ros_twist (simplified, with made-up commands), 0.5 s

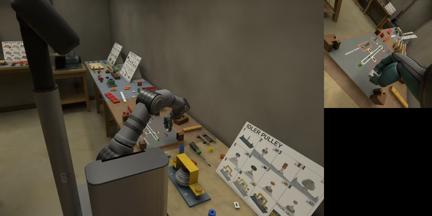R 395 -383 119, 0 1 -100, 99 12 0, 13, tips 13 24 104, 17 49 105, 3 50 105. Base. Camera -594 107 765, 83 -37 -42, -40 -91 2

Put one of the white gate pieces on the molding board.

twist: {linear: {x: 0.175, y: 0.026, z: -0.033}, angular: {x: 0.01, y: 0.00, z: -0.20}}
gripper: {position: 0.000}
thumb: {thumb_x: 0.000, thumb_y: 0.000, thumb_z: 0.000}
index: {index_x: 0.000, index_y: 0.000, index_z: 0.000}
middle: {middle_x: 0.000, middle_y: 0.000, middle_z: 0.000}
cmd_vel: {linear: {x: 0.000, y: 0.000}, angular: {z: 0.000}}
